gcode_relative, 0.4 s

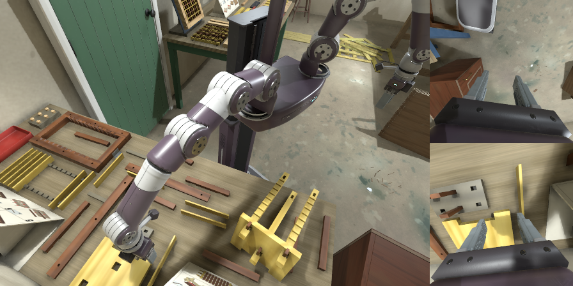R 121 -730 78, 0 1 -100, 90 44 0, 67. L 334 328 273, 0 0 -100, 1 100 0, 54. Base. Camera 418 -701 845, -49 45 -75, 66 75 2

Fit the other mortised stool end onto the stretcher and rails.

T1 G91 G1 X-0.9 Y0.0 Z-6.0 A-0.2 B-0.1 C-0.4 S66.7
T2 G91 G1 X0.1 Y0.4 Z-0.2
